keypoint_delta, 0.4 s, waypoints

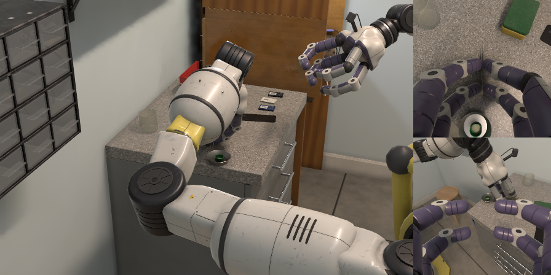R 297 665 1568, -83 43 -35, -36 5 93, 45, tips 29 -35 211, 29 35 210, -29 35 210, -29 -35 210. L 3 846 1592, -19 86 47, 93 0 38, 0, tips 29 11 234, 29 -13 235, -29 -13 234, -29 13 234. Camera 885, 0 48 88, 100 0 0

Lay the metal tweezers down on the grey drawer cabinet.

R500500500501500496498500504i500500500m500500500r500500500 L500504500517500506482500492t500513500i500490500m500489500r500510500
